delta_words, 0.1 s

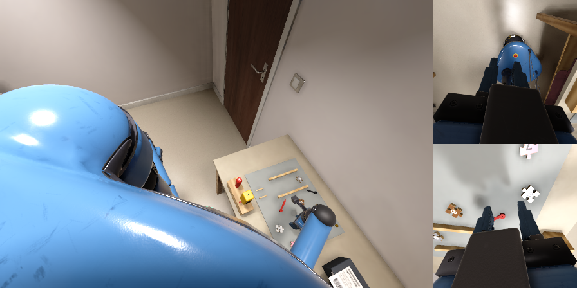R 388 845 71, 0 100 0, -78 -1 -63, 44. L -306 743 337, 0 100 0, 99 0 15, 26. Base. Camera 948, 0 85 52, 100 0 0

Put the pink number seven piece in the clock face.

R left 1 down 14 near 1 tipaway 0 B500500500
